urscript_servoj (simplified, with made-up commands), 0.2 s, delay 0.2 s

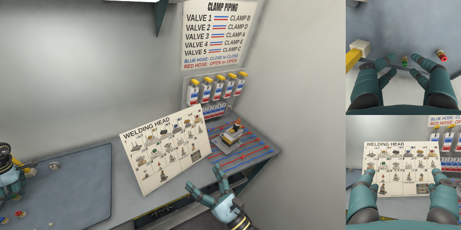R joints -38 37 -21 135 8 9 94, 357 -64 1011, 76 64 7, 64 -77 0, 112, tips 19 -66 131, 19 66 131, -19 66 131, -19 -66 131. L joints 85 104 -108 81 -99 73 -151, 230 692 908, -19 18 -97, -67 -74 -1, 30, tips 19 23 131, 19 -23 131, -19 -22 131, -19 23 131. Torso joints 754. Base. Camera 136 16 1467, 77 12 -62, 16 -99 0
right: servoj([-0.6672, 0.6434, -0.3744, 2.3584, 0.1445, 0.1514, 1.6417])
right: rq_move(0)
right: set_thumb([0.019, -0.066, 0.131])
right: set_index([0.019, 0.066, 0.131])
right: set_middle([-0.019, 0.066, 0.131])
right: set_ring([-0.019, -0.066, 0.131])
left: servoj([1.4790, 1.8190, -1.8909, 1.4118, -1.7353, 1.2803, -2.6440])
left: rq_move(188)
left: set_thumb([0.019, 0.023, 0.131])
left: set_index([0.019, -0.023, 0.131])
left: set_middle([-0.019, -0.022, 0.131])
left: set_ring([-0.019, 0.023, 0.131])
set_torso([0.754])
set_base([0.000, 0.000, 0.0000])

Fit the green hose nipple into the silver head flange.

left: servoj([1.4620, 1.8104, -1.9232, 1.4101, -1.7243, 1.2348, -2.6311])
left: rq_move(192)
left: set_thumb([0.019, 0.022, 0.131])
left: set_index([0.019, -0.022, 0.131])
left: set_middle([-0.019, -0.021, 0.131])
left: set_ring([-0.019, 0.022, 0.131])
